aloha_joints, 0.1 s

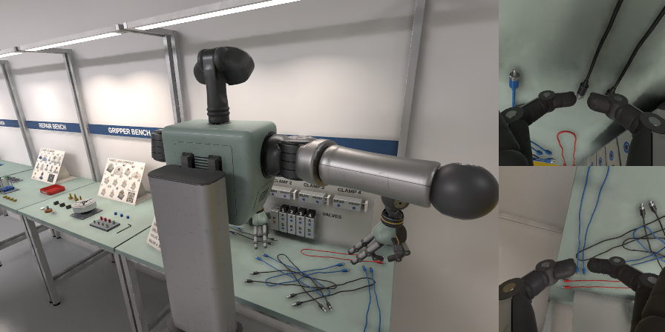R joints 86 114 -101 136 -73 -10 0, 243 -468 219, 8 3 -100, -35 94 0, 11, tips 0 -15 129, 23 102 130, 0 13 130, -23 102 130. L joints 80 23 -126 93 -37 -5 -10, 460 60 35, 0 -25 -97, 98 21 -6, 11, tips 0 15 129, 23 -102 129, 0 -13 131, -23 -103 129. Torso joints 923. Base. Camera -594 -458 793, 83 47 -31, 48 -88 -5
[1.403, 0.401, -2.192, 1.630, -0.652, -0.096, -0.172, 0.09, 0.000, 0.015, 0.129, 0.023, -0.102, 0.129, 0.000, -0.013, 0.131, -0.023, -0.103, 0.129, 1.495, 1.992, -1.764, 2.376, -1.276, -0.172, -0.004, 0.09, 0.000, -0.015, 0.129, 0.023, 0.102, 0.130, 0.000, 0.013, 0.130, -0.023, 0.102, 0.130, 0.923, 0.000, 0.000, 0.000]

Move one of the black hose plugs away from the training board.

[1.387, 0.396, -2.186, 1.624, -0.647, -0.121, -0.144, 0.09, 0.000, 0.015, 0.128, 0.023, -0.102, 0.129, 0.000, -0.014, 0.130, -0.023, -0.103, 0.129, 1.495, 1.992, -1.764, 2.376, -1.276, -0.171, -0.005, 0.09, 0.000, -0.015, 0.128, 0.023, 0.104, 0.129, 0.000, 0.013, 0.130, -0.023, 0.104, 0.129, 0.923, 0.000, 0.000, 0.000]
